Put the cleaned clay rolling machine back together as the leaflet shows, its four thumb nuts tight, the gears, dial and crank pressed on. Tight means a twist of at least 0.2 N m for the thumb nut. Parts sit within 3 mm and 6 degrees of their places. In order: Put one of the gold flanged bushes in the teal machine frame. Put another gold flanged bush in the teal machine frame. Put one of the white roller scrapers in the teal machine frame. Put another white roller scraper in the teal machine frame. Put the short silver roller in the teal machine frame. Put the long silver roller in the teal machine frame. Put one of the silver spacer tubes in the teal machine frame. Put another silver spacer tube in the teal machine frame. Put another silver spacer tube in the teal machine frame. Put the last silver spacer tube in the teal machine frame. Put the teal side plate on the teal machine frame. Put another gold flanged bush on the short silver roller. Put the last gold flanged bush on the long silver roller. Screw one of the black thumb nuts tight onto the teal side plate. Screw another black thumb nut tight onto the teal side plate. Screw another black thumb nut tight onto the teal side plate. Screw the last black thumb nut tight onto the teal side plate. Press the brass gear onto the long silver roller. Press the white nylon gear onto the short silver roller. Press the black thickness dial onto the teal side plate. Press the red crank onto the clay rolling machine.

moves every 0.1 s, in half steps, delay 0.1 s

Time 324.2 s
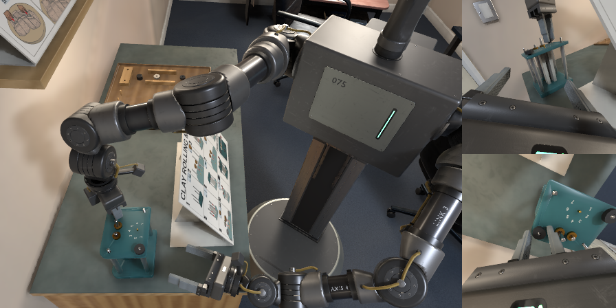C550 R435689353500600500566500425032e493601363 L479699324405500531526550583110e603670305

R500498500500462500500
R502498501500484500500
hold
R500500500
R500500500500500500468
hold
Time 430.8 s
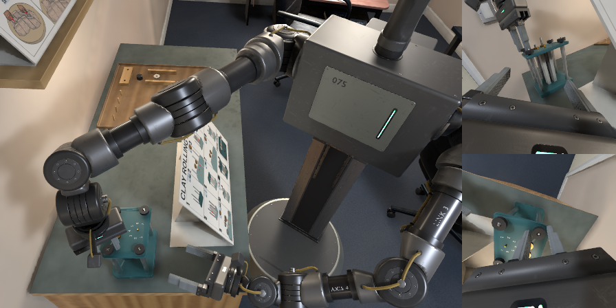C550 R437689326500600500420500440032e482609370 L479700324405500531526550583110e603671305

R500500500500390500500e500500500
R502502501500390500500e500504500
R500498500500392500500e500500500
R500500500502392501500e500500500
R502502501500390500500e500502500
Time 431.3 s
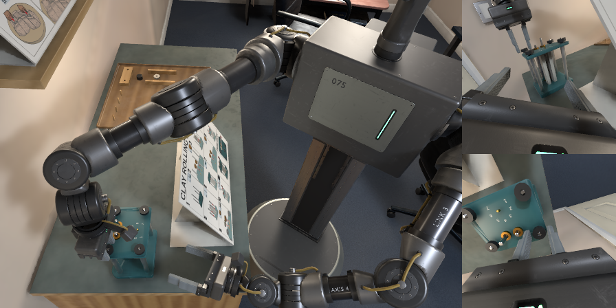C550 R437689326500600499505500400032e482609370 L479699324405500531526550583110e603670305

R500498500500388500500e500500500
R500500500500388500500e500500500 Le498496504
R500500500500404500500
R500498500500434500500e498500499
R501502503500462500500
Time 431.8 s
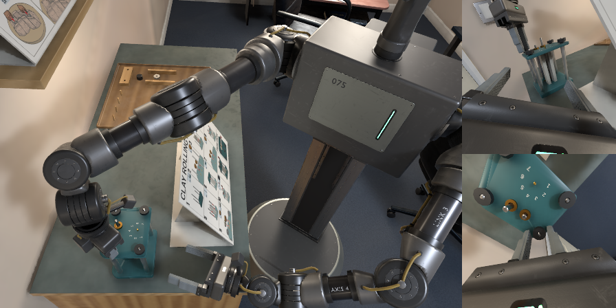C550 R437689326500600500584500446032e481610370 L479699324405499530526550583110e603670305

hold
hold
hold
R500500500500500500468
hold
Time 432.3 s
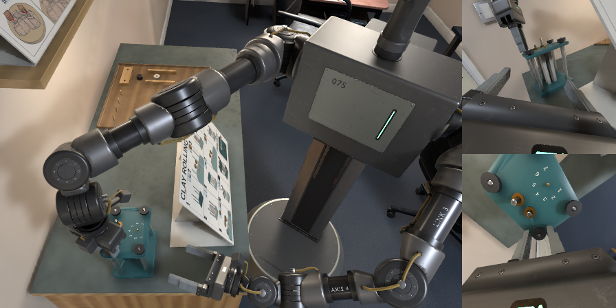C550 R437689326500600500592500460032e482610370 L479699324405500530526550583110e603670305

hold
hold
R499500502500508500500
R499500502500522500500
R499500502500548500500
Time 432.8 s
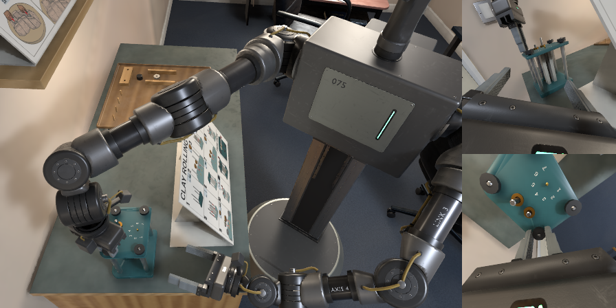C550 R437689326500600499590500457024e481610370 L479699324405500530526550583110e603670305

R500500500500580500500
R500502500500602500500
R500502500500608500500
R499502502500610500500e503492499
R499502502500610500500e498502499
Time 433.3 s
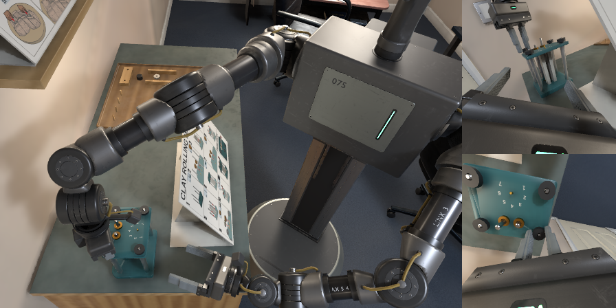C550 R437689326500600500534500406024e484605369 L479699324405500530526550583110e603670305

R499502502500610500500e498504499 Le502500501
R499502502500610500500e500502500
R499502502500610500500e499502502
R499500502500610500500e500500500
R499500502500612500500e499504502
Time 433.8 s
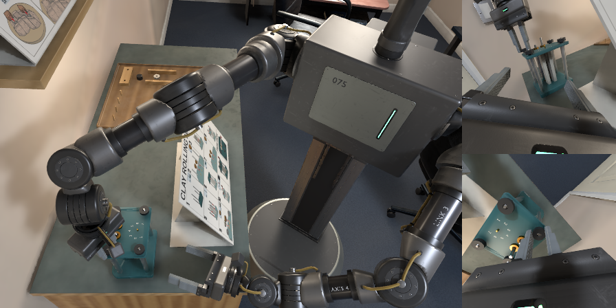C550 R437689326500600500441500419024e484605369 L479699324405500530526550583110e603670305

R499500502500610500500e497504501
R499500502500610500500e500502500
R499500502500610500500e500498500
R499500502500612500500e500500500
R499500502500610500500e501500498
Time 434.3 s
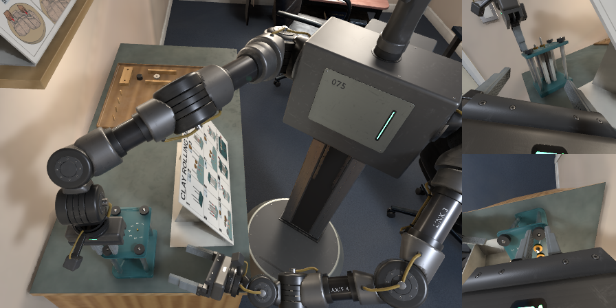C550 R437689326500600500400500504024e483606369 L479699324405500531526550583110e603671305

R499500502500610500500e501500498
R499500502500608500500e501500498
R501500503500610500500e502500496
R501500503500610500500e501500498
R501500503500610500500e501500498
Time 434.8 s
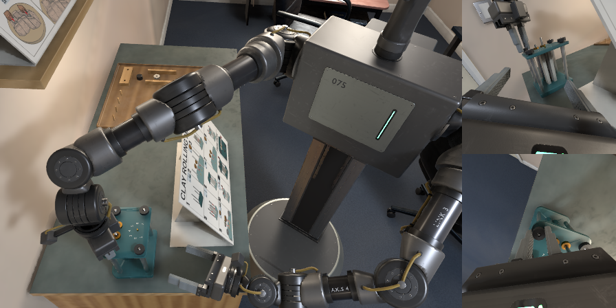C550 R437689326500600500448500585024e483606369 L479699324405500530526550583110e603671305

R501500503500610500500e501500498
R502500501500610500500e501500498
R500500500500610500500e502500501
R500500500500610500500e502500501
R500500500500608500500
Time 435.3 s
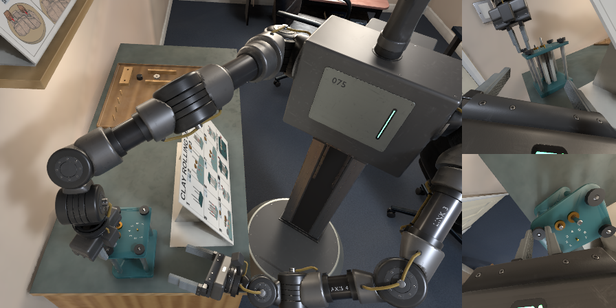C550 R437689326500600500543500590024e483605369 L479699324405500531526550582110e603670305

R500500500500610500500
R500500500500610500500e504478500
R500500500500594500500
R500500500500566500500
R500500500500538500500
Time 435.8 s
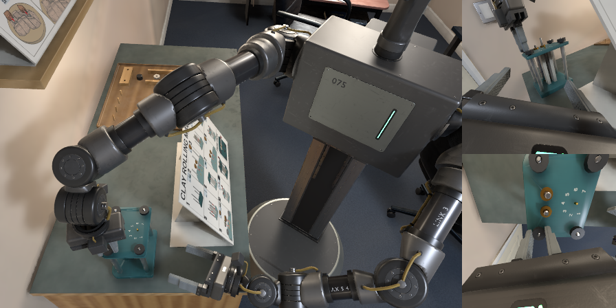C550 R437689326500600500597500522024e484601369 L479699324405500530526550583110e603670305

hold
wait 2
R500500500500500500515
R500500500500500500508
hold
hold
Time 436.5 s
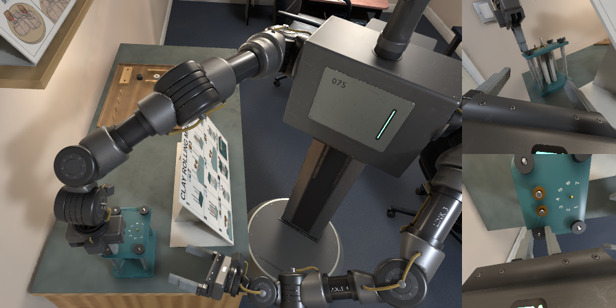C550 R437689326500600500599500511025e484600369 L479699324405500531526550583110e603671305

hold
hold
R500498500500492500500
R500498500500478500500
R499500502500452500500
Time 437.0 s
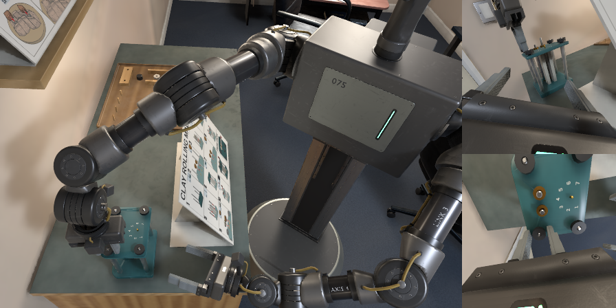C550 R437689326500600500599500513032e484600369 L479699324405500530526550583110e603671305

R502500501500420500500
R502500501500398500500
R500498500500392500500
R500500500500392500500e488532503
R500500500500390500500
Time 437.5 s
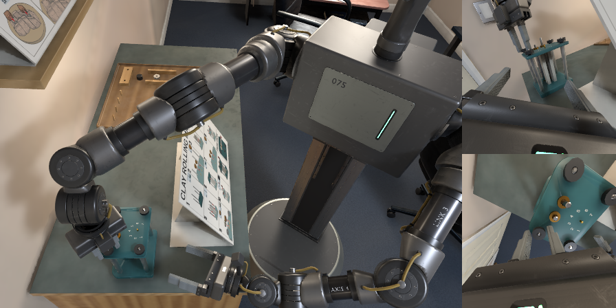C550 R437689326500600500567500574032e484604369 L479699324405500530526550583110e603671305

R502502501500390500500
R501502503500390500500e494512504
R502500501500390500500e497502503 Le502502496
R502500501500390500500e499498502
R502500501500392500500e499502502 Le503506493
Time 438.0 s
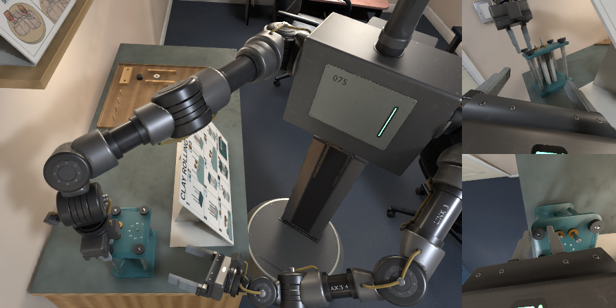C550 R437689326499600500475500597032e482609369 L479699324405500530526550582110e602670306

R498496499500390500500e500496500
R500502500500390500500e500502500
R498496499500390500500e500496500
R502500501500388500500e500500500
R502500501500390500500e500502500
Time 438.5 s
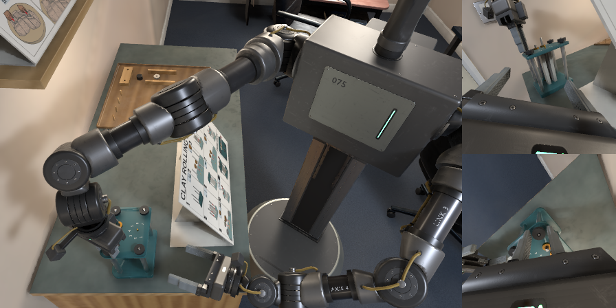C550 R437689326500600500406500534032e482609369 L479699324405500530526550583110e603670305

R501498498499390502500e500500500
R500502500500390500500e500502500 Le500500500
R500500500500390500500e500498500
R501502503502390501500e500504500
R500496500500390500500e500498500 Le501498498
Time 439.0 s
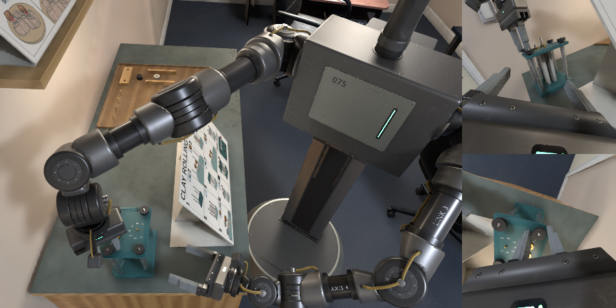C550 R437690326500600500420500441032e482610370 L479700324405500531526550583110e603671305

R502500501500390500500e500500500
R502500501500390500500e500500500
R500496500500390500500e503496499 Le501500498
R501502503502390501500e500502500
R500500500500390500500e500502500 Le502504495
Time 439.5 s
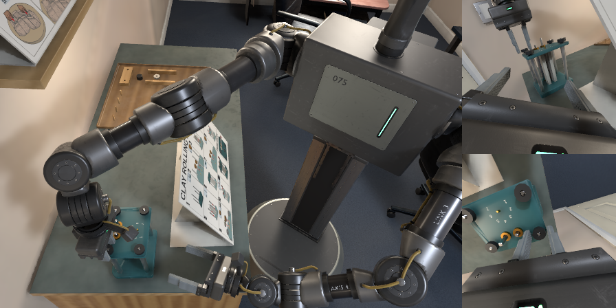C550 R437689326500600499505499400032e482609369 L479699324405500531526550583110e602670306

R501498498500390500500e500498500
R501502503500392500500e499502502
R498496499500406500500e500496500 Le501498498
R500500500502432501500
R502500501502462501500
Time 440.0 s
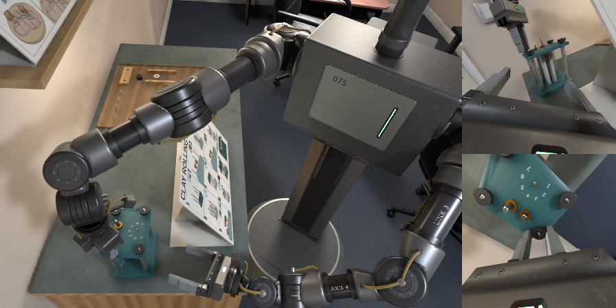C550 R437689326500600499584500445032e481609370 L479699324405500531526550583110e602670305

hold
hold
hold
R500500500500500500468
hold
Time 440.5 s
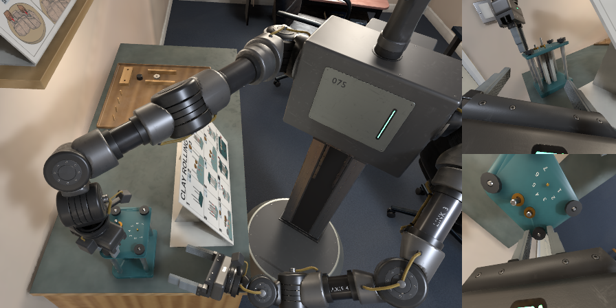C550 R437689326500600500592500460032e481610370 L479699324405500530526550583110e603670305

hold
hold
R499500502500508500500
R499502502500522500500
R499502502500548500500
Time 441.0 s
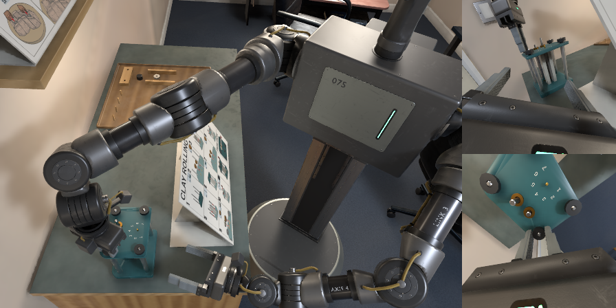C550 R437689326500600500590500457024e481610370 L479699324405500530526550583110e603670305

R500502500498580499500
R500502500498602499500
R500502500500610500500
R500502500500608500500e503492499
R499502502500610500500e500502500
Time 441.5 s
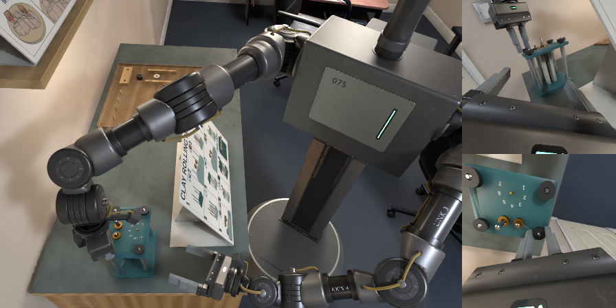C550 R437689326500600500534500406024e483606369 L479699324405500530526550583110e603670305

R499502502500610500500e500504500
R499502502500610500500e500502500
R499502502498612499500e500500500
R499502502498608499500e501500498
R499502502500608500500e501500498
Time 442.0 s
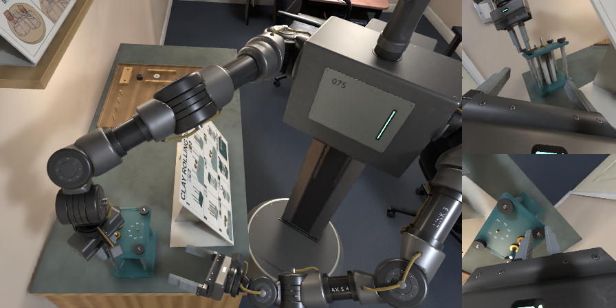C550 R437689326500600500440500420024e483606369 L479699324405500531526550583110e603671305

R499502502500610500500e501502498
R499502502500610500500e501504498
R499502502500610500500e501502498
R501502503500610500500e501500498
R501502503500610500500e501500498 Le500500500
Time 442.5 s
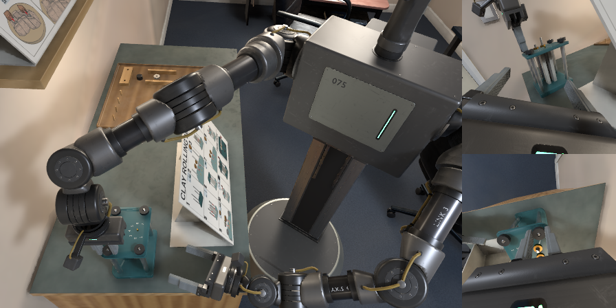C550 R437689326500600500400500505024e483606369 L479699324405500530526550583110e603670305

R501502503500610500500e500502500
R501502503500612500500e500502500 Le502504496
R501502503500610500500e500500500
R499502502500610500500e499502502 Le502504496
R499502502500608500500e499500502
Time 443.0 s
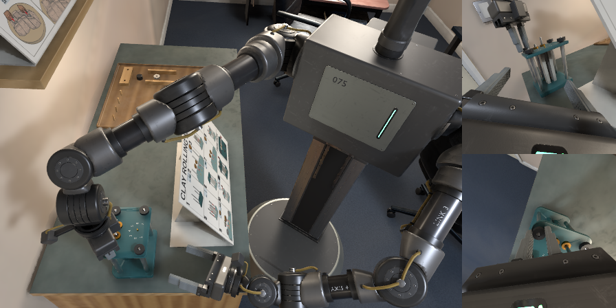C550 R437689326499600500449500586024e484606368 L479699324405500530526550583110e603670305

R499502502500610500500e499502502
R499502502500610500500e500500500
R501502503500610500500e499502502
R499502502498612499500e499502502
R500500500498612499500
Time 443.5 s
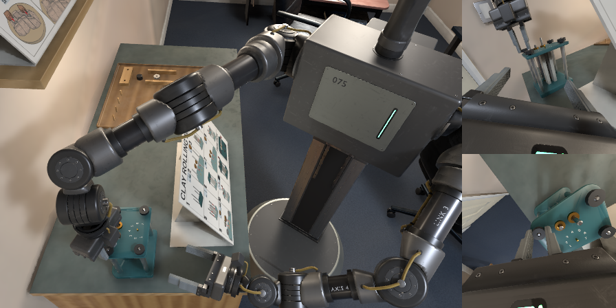C550 R437689326499600500542500591024e484606368 L479699324405500530526550583110e603670305

R500500500500610500500
R500500500500608500500
R500500500500594500500
R499500502500566500500
R499500502500536500500
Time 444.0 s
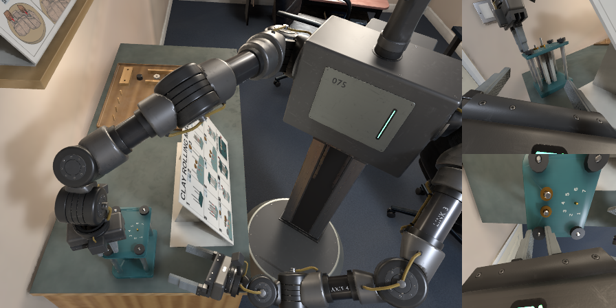C550 R437689326500600500598500522024e485601369 L479699324405500531526550583110e603670305

R499500502500514500500
R500500500500504500500
hold
hold
R500500500500500500514
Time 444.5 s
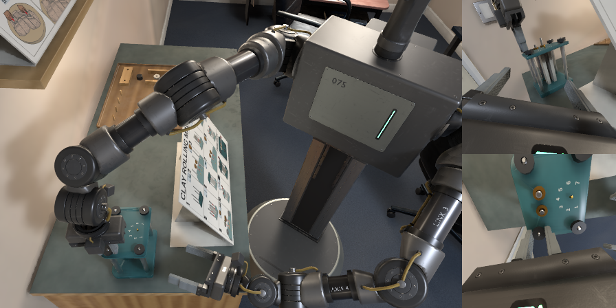C550 R437689326500600500599500511024e485600369 L479699324405500530526550583110e603670305

R500500500500500500508
hold
hold
hold
hold
R500500500500492500500
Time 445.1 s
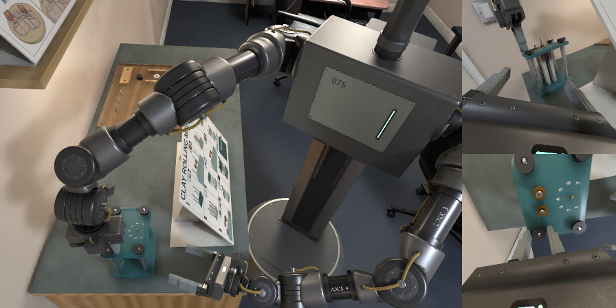C550 R437689326500600500599500511032e485600369 L479699324405500531526550583110e603670305

R500500500500478500500
R500500500500452500500
R500500500500420500500
R499500502500398500500e494530499
R500498500500390500500
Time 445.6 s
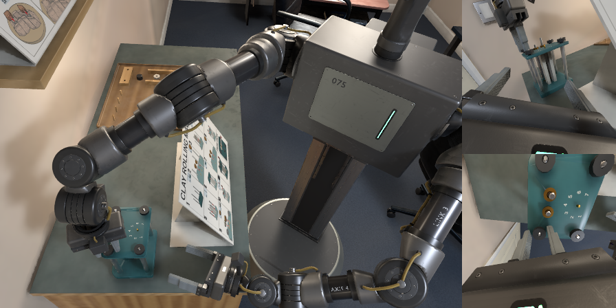C550 R437690326500600500590500543032e484602369 L479699324405500530526550583110e603670305

R502500501500390500500
R500500500500392500500
R502502501500390500500
R502500501500390500500e489514506
R502500501500392500500e494504504 Le499498502
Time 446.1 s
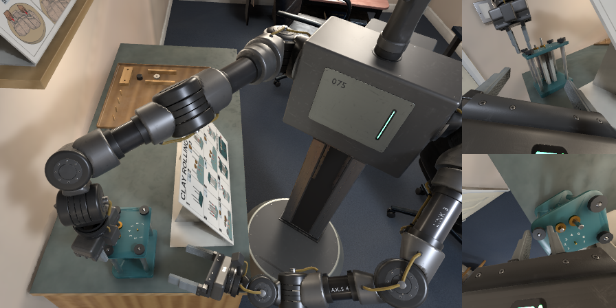C550 R437689326499600500514500599032e482609369 L479699324405500531526550583110e603671305

R499498502500390500500e497498503
R501502503502390501500e499502502 Le502508495
R499496497500390500500e500496500
R503502499500390500500e500502500
R498496499500390500500e500498500 Le500496500
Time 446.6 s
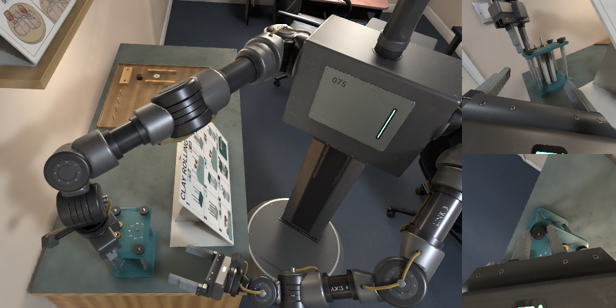C550 R437690326500600500426500567032e481610370 L479700324405500531526550583110e603671305

R499498502500390500500e501498498
R501502503500390500500e503500499
R500496500500390500500e503496499
R500500500500390500500e500498500
R502502501500390500500e500504500
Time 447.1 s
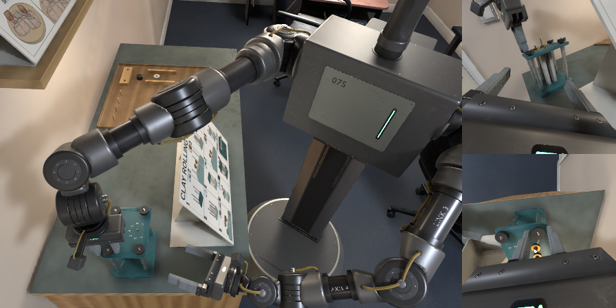C550 R437689326500600500403500475032e482609369 L479699324405500530526550583110e603670305

R498498499500390500500e500500500
R500502500500390500500e500502500 Le499500502
R502500501500390500500e498500499
R500496500500390500500e500498500
R501502503500390500500e500504500 Le502504501
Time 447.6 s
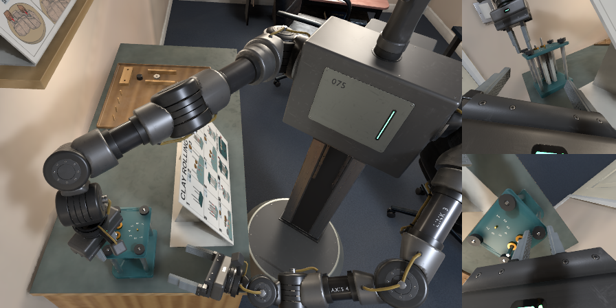C550 R437689326500600500466499406032e481609370 L479699324405500530526550583110e603670305

R502502501500392500500e500502500
R501496498500390500500e500498500
R502502501502388501500e500504500 Le500502500
R500500500502390501500e500502500
R501496498500406500500
